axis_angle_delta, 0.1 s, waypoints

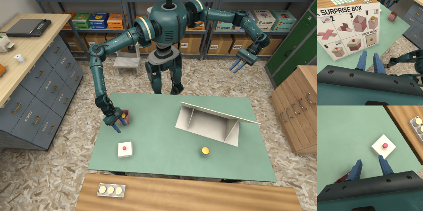R 434 -627 982, 49 10 -87, 51 -84 20, 49. L 563 117 1168, 1 -77 -64, -100 -1 -1, 20. Base. Camera 882 -616 1805, -47 28 -84, 54 84 -3

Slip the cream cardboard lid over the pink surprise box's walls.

right position: 1.4 -0.5 -0.3; rotation: 0.23 -0.29 -0.93 9.2; gripper: 4.8
left position: 0.0 0.0 0.0; rotation: 0.99 0.06 0.10 0.3
base: 0.0 0.0 0.0
